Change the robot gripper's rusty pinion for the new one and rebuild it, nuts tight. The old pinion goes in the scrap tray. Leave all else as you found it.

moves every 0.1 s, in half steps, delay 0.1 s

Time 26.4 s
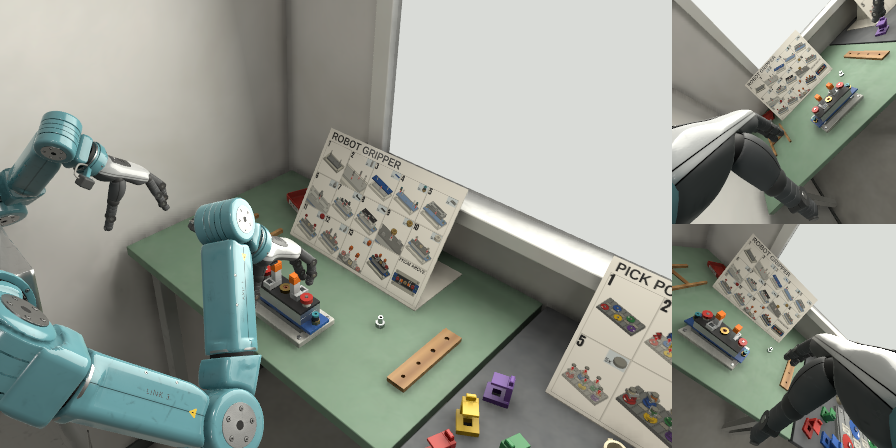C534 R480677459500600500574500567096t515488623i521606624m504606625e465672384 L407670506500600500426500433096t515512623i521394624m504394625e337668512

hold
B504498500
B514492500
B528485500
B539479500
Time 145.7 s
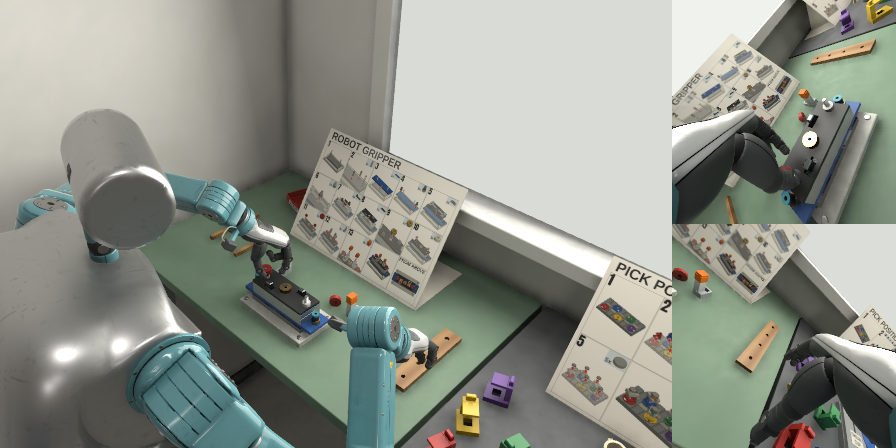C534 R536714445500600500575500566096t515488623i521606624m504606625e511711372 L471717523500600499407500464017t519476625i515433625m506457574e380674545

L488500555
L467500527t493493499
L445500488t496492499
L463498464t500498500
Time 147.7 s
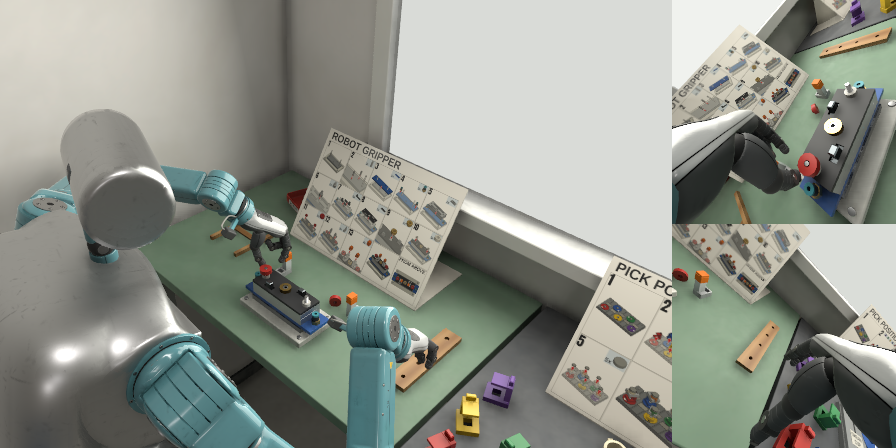C534 R536714445500600500575500567096t515488623i521606624m504606625e511711372 L469717532500600500407500464017t515475624i515431625m506457574e376673545

hold
L494502497
L466502485
L441502473
L463500466
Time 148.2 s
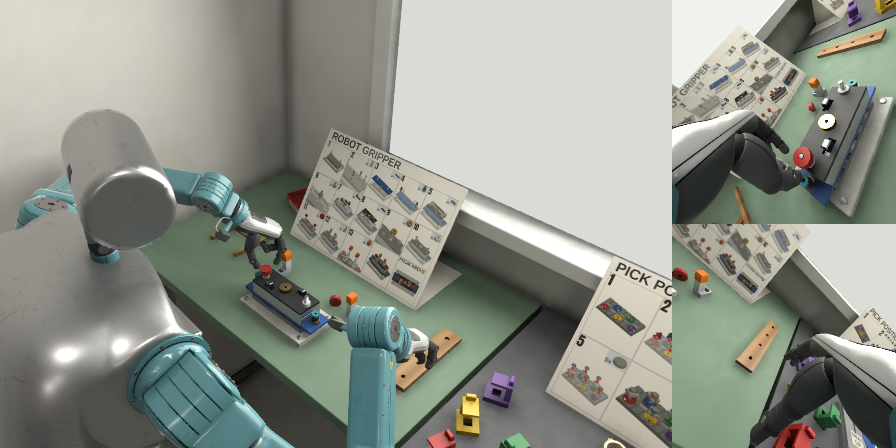C534 R536714445500600500575500567096t515488623i521606624m504606625e511711372 L463717529500600500407500464017t515476624i515431625m506457574e371673545

L502502460
L517502452
L515502444i501505500
L535500473i502510499
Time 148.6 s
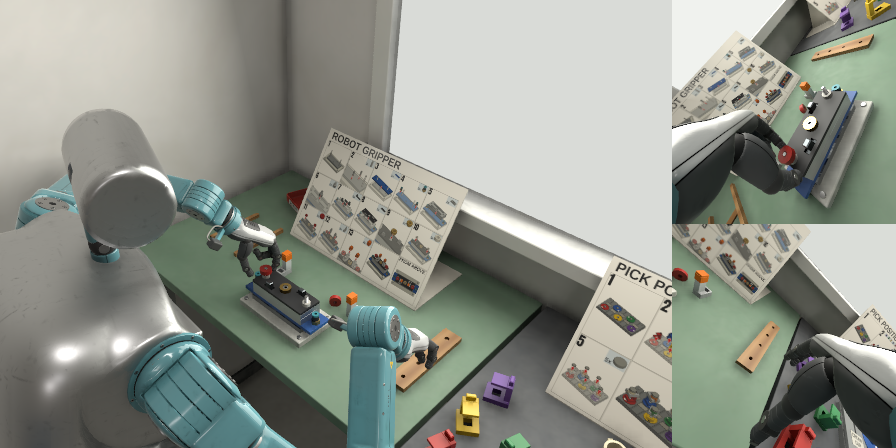C534 R536714445500600500575500566096t515488623i521606624m504606625e511711372 L464717520500600500407500464020t515476624i514424626m506457574e376675545

L557500511i501510499e555500500
L537502536i500502500
L498502542i500499500
L482498550
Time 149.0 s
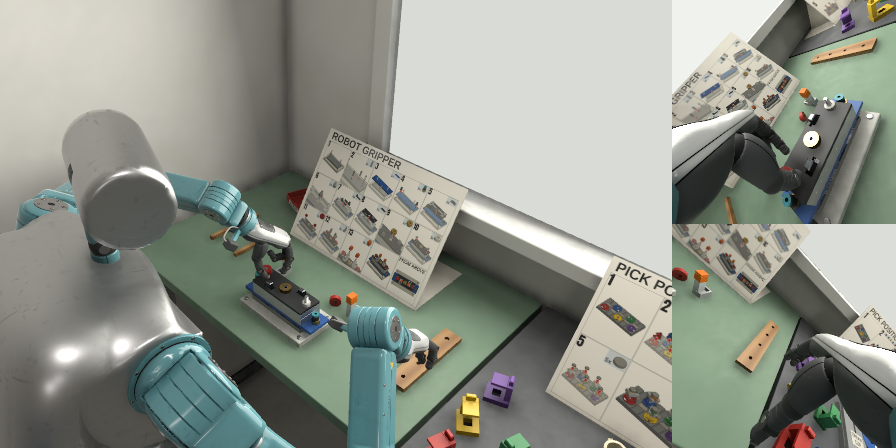C534 R536714445500600500575500566096t515488623i521606624m504606625e511711372 L470717524500600499407500464018t521478624i515432625m506457574e380674545

L486500552t493498500
L465500529t491492499
L443496489t495490499
L463496466t500497500
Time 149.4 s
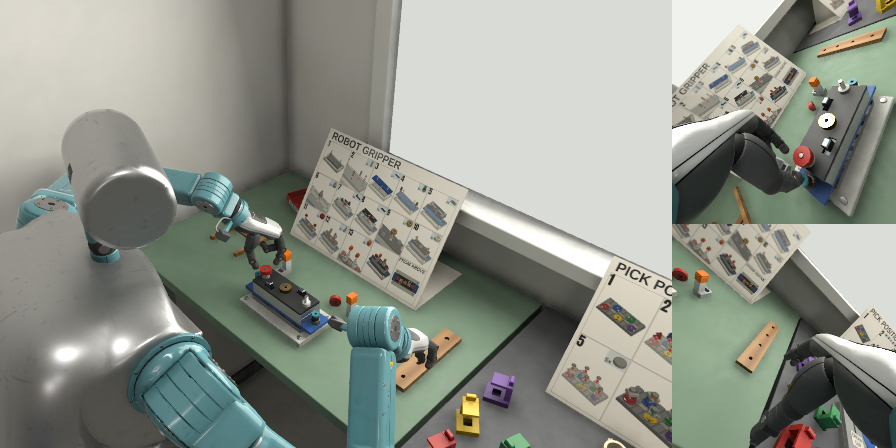C534 R536714445500600500575500567096t515488623i521606624m504606625e511711372 L463717529500600500407500464016t514475624i515431625m506457574e371673545

L500502460t501500500
L515506452
L515504442t501501500i501504500
L535504469i502510499e551506500
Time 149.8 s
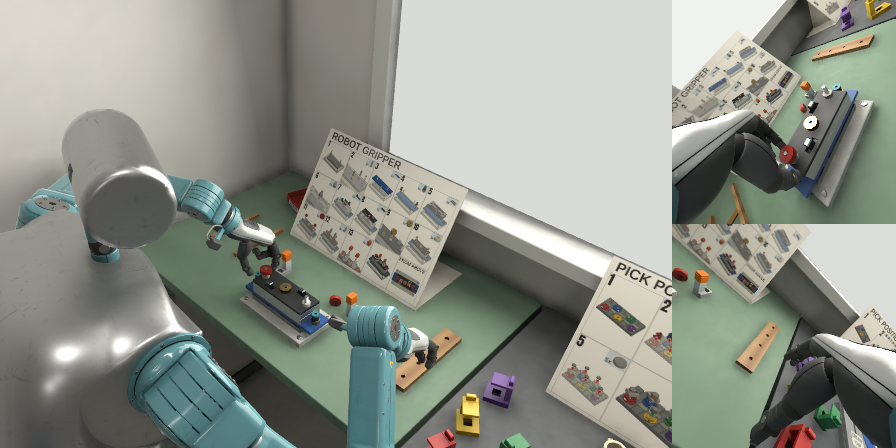C534 R536714445500600500575500566096t515488623i521606624m504606625e511711372 L464717520500600500407501464020t514475624i514423626m506457574e375675545

L557502511i502511499
L539502534i500503500
L502500541i499500500
L485498548i499498500
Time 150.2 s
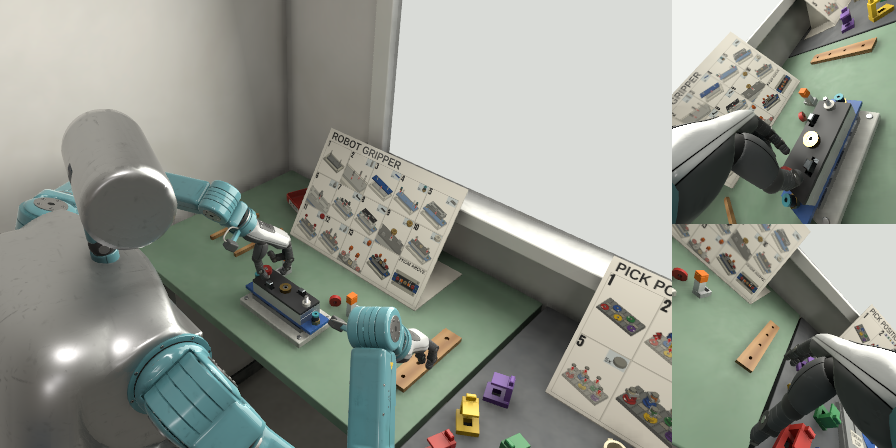C534 R536714445500600500575500566096t515488623i521606624m504606625e511711372 L471718524500600499407500464018t521478625i515432625m506457574e380675545

L484500550t494498500
L463500529t490493499
L444500493t492489498
L463500466t498496499
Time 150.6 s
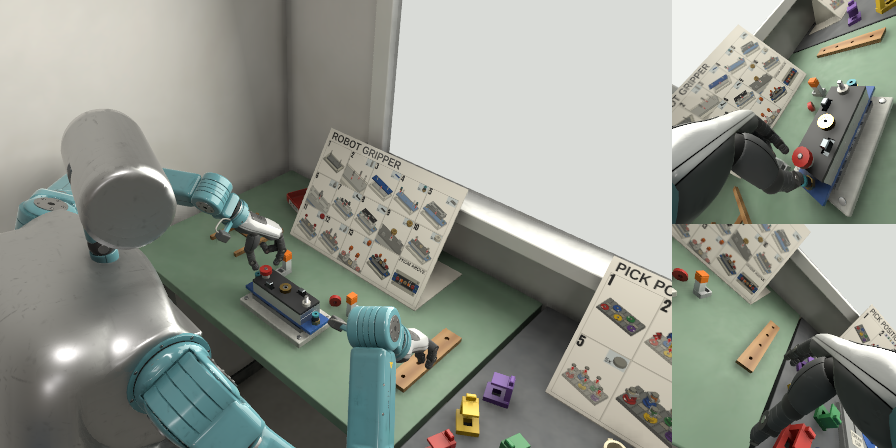C534 R536714445500600500575500567096t515488623i521606624m504606625e511711372 L463718529500600500407500464017t513476624i515431625m506457574e371673545

L500500458t501500500
L514502451i501501500
L512502445t502501500i502506499
L532500475i502511499
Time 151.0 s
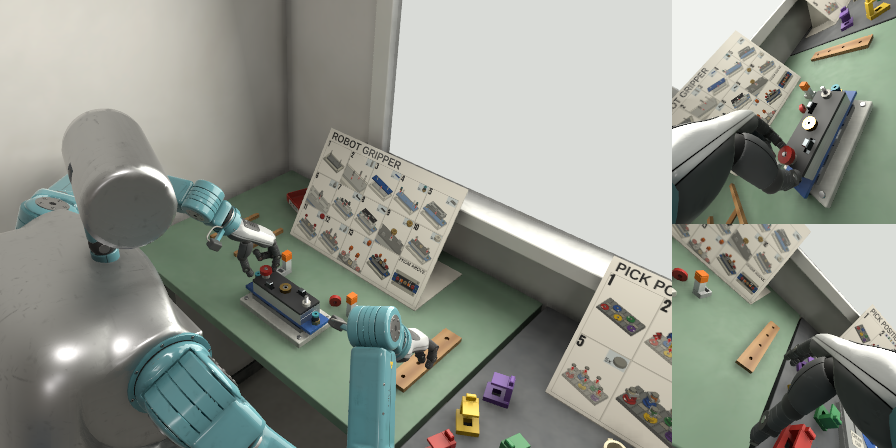C534 R536714445500600500575500566096t515488623i521606624m504606625e511711372 L464717520500600500407500464020t514475624i515424626m506457574e375675544

L554500514i502511499e551498500
L537502536i500502500
L500502540i499499500
L485500548t499499500
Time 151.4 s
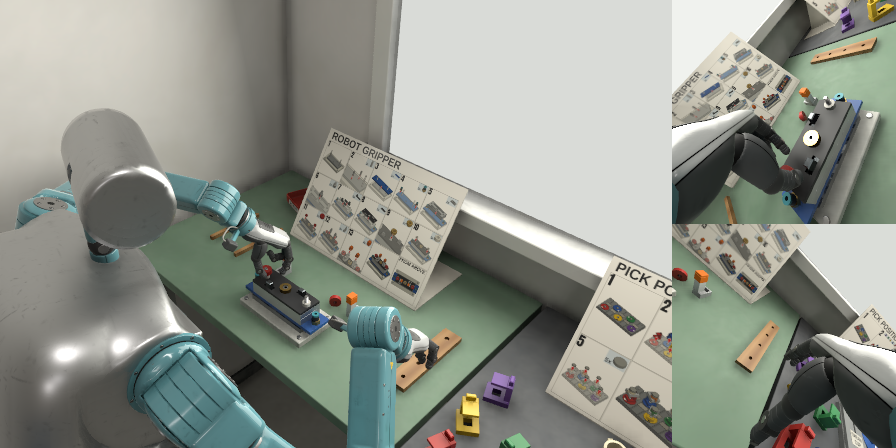C534 R536714445500600500575500567096t515488623i521606624m504606625e511711372 L470718524500600499407500464018t521478624i516432625m506457574e380674545

L490500553t494497500
L483502530t491493499
L475504494t492488499
L482504469t498496499
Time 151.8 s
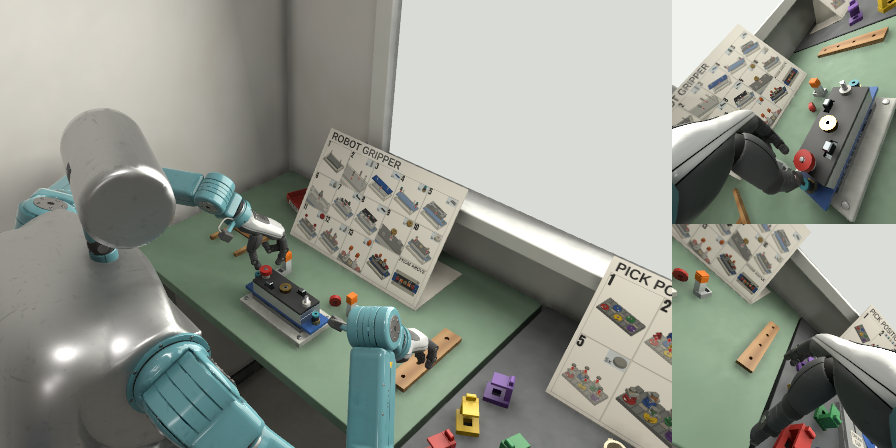C534 R536714445500600500575500567096t515488623i521606624m504606625e511711372 L466718529500600500407500464016t513476624i515431625m506457574e374674545

L499502467500492500500t501500500
L507502479500454502500
L505502493500414502500t502501500
L502498498500394500500t501501500e595526486
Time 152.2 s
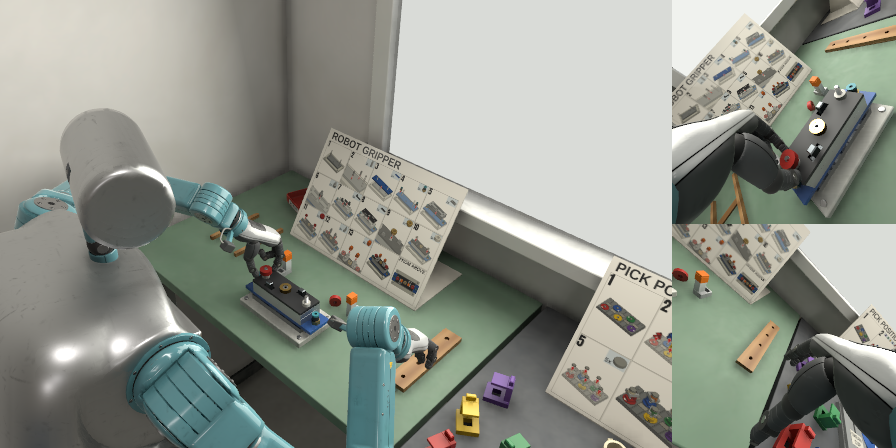C534 R536714445500600500575500566096t515488623i521606624m504606625e511711372 L466719524499600499423499437016t514475624i515431625m506457574e383678544

L500498500502396500500
L500498500502432500500
hold
hold
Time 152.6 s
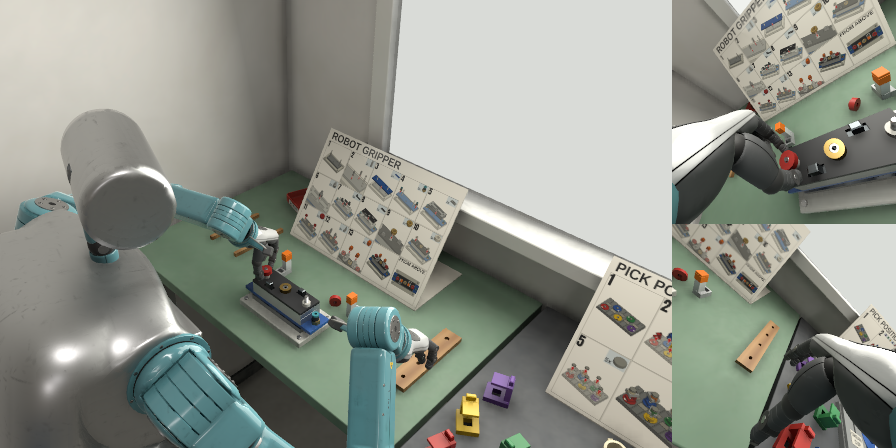C534 R536714445500600500575500567096t515488623i521606624m504606625e511711372 L466718524500600499463500407017t515476624i515431625m506457574e396681541

hold
hold
hold
L500500502
hold
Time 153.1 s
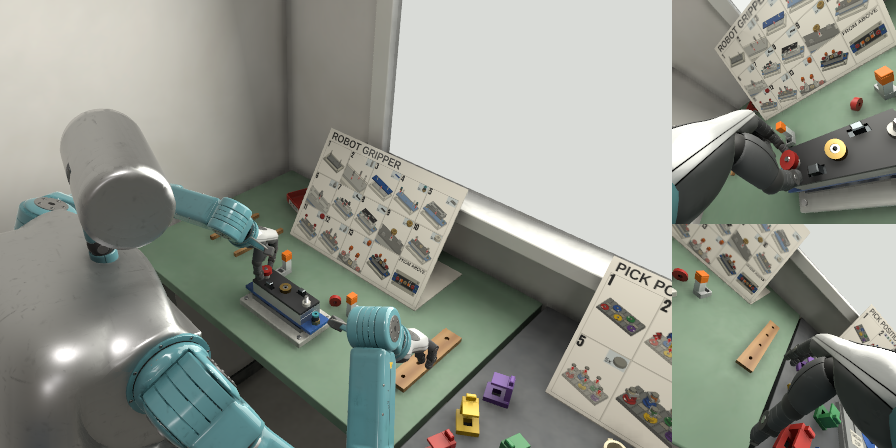C534 R536714445500600500575500567096t515488623i521606624m504606625e511711372 L466718524500600500462500407017t515476624i515431625m506457574e396681541

L502500502500498500500
hold
hold
hold
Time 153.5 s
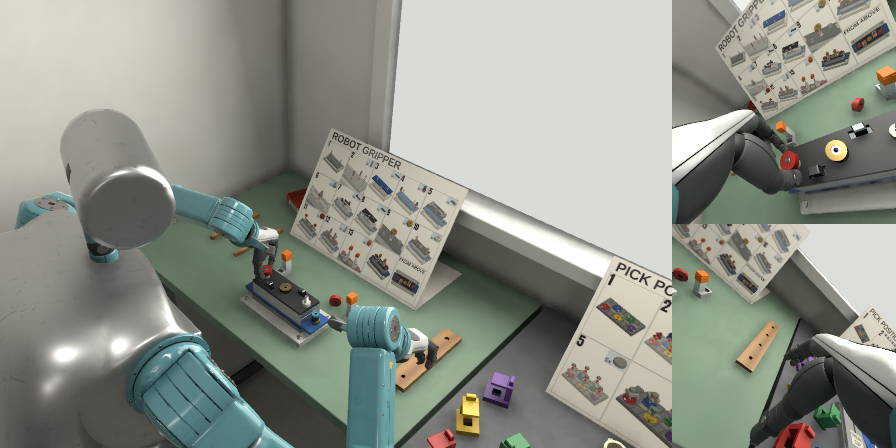C534 R536714445500600500575500567096t515488623i521606624m504606625e511711372 L466718525500600500463500407017t515476624i515431625m506457574e396681540

Lt500496500i500504500
hold
Lt500496500i500504500
Lt500501500i500504500
Lt501495499i501505499
Lt502482495i503517494m500500498
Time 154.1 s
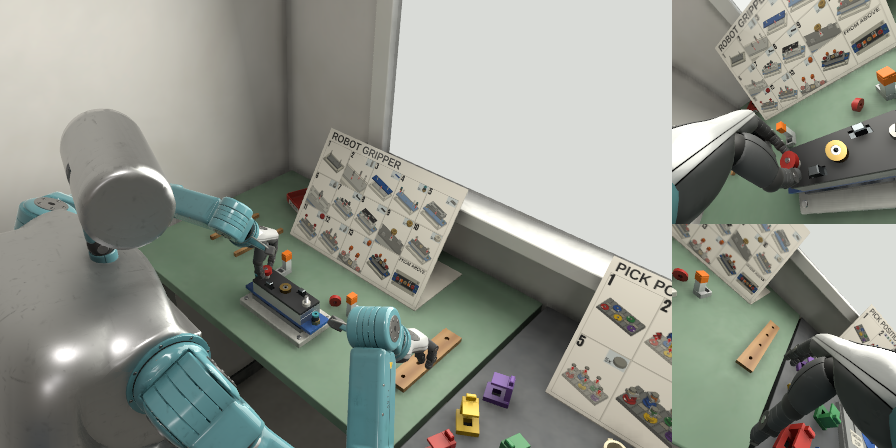C534 R536714445500600500575500567096t515488623i521606624m504606625e511711372 L466718525500600500463500407012t515473624i515435625m506457574e396681540

Lt503470489i505528488m500500497
Lt504467487i506531486m500500497
L500500498500508500500t504467486i505531486m500500497
L500500498500524500500m500500497
L500500500500538500500m500500497
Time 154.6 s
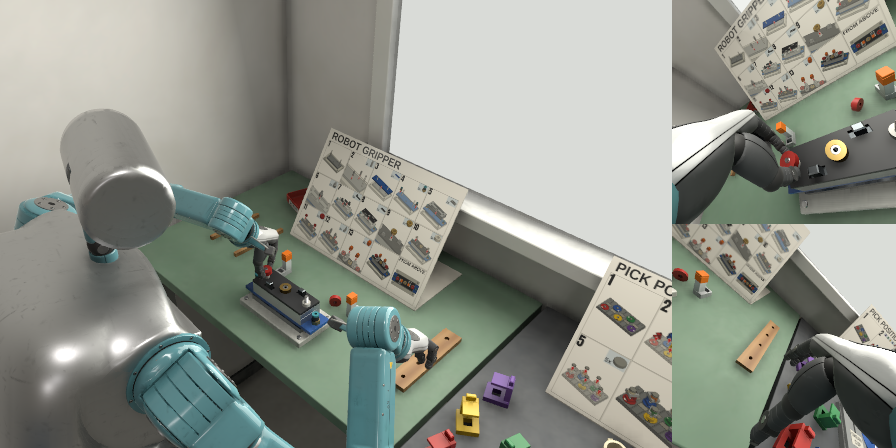C534 R536714445500600500575500567096t515488623i521606624m504606625e511711372 L466718525500600500459500409009t515470624i515436625m507457570e394681541

L500500500500548500500m500500497
L500500500500554500500e447478514
L500500500500558500500t501469487i506532485m500500497
L502500500498550498500
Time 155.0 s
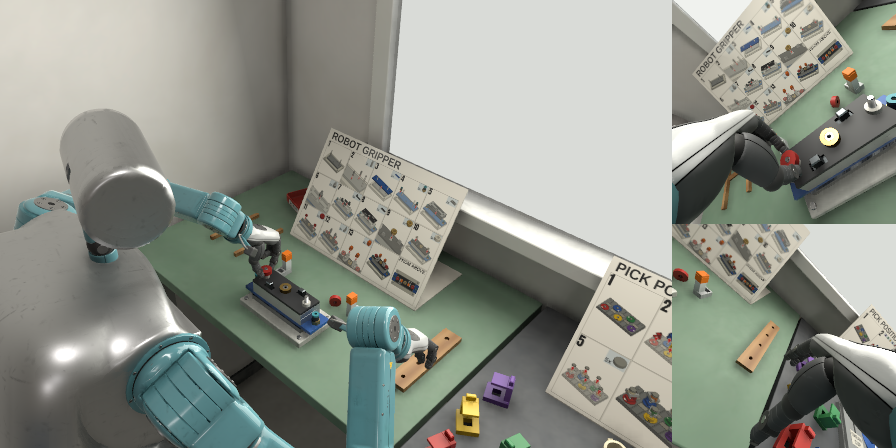C534 R536714445500600500575500567096t515488623i521606624m504606625e511711372 L466718525499600500429500429009t518470624i515436625m507457567e384677544

L502500500498534498500
L500500500500524500500m500499498
L502500498500520500500
L502500498500518500500
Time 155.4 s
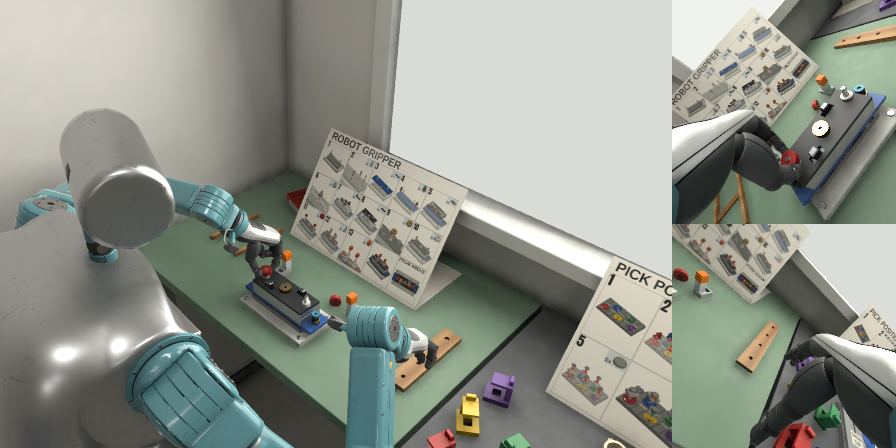C534 R536714445500600500575500567096t515488623i521606624m504606625e511711372 L466718525500600500414500448009t519470624i515436625m507456564e379676544

L500500500498518500500t498468486m500499499
L502500498498520500500
L502500498500520500500
L500498498500520500500
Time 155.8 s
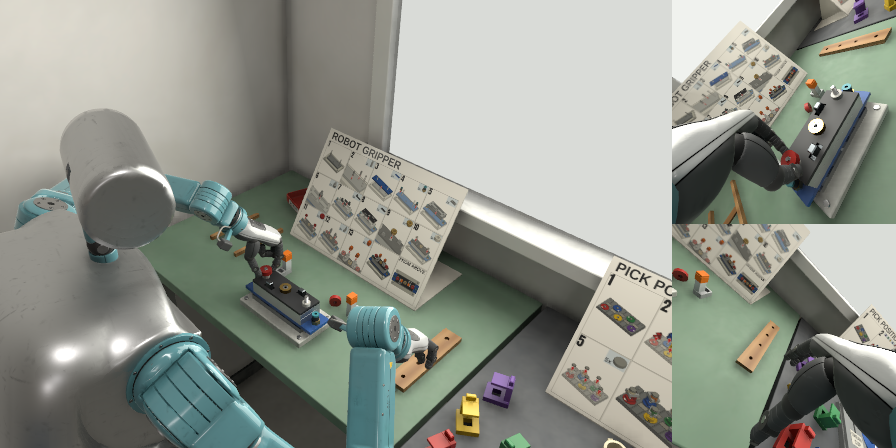C534 R536714445500600500575500567096t515488623i521606624m504606625e511711372 L466718525500600500408500461010t519470624i515436625m507455563e376675544

L500500500500494500500t497469487
hold
hold
hold
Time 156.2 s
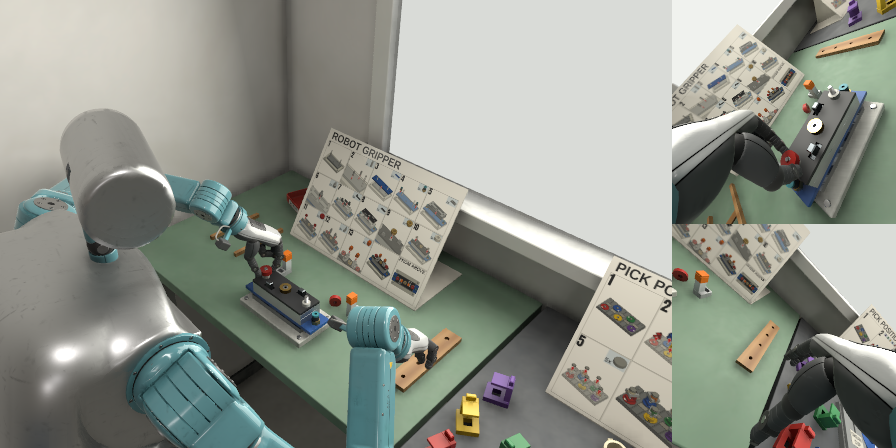C534 R536714445500600500575500567096t515488623i521606624m504606625e511711372 L466718525500600500409500460010t518470624i515436625m507455563e376675544

hold
Lt498480494i504520493
L502498500t500497499i501504499
L502496500t500501500i500499500
L500494500t500501500i500498500
L500482502t500501500i500498500
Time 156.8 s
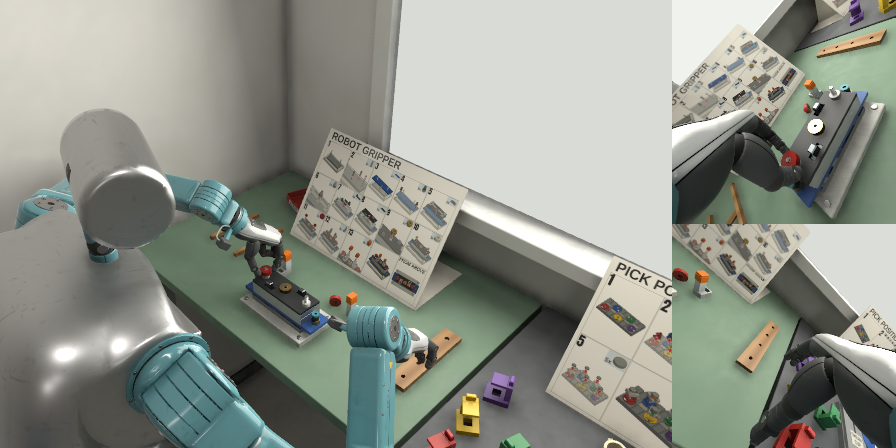C534 R536714445500600500575500567096t515488623i521606624m504606625e511711372 L466718525500600500408500460014t518473624i515434625m507455563e377675544

L502468502t500501500i500498500
L510446500t499507500i500493500m500501503
L521432495500502500500t498508500i500493500m500502507
L544450493500508500500t498506500i500494500m500502507
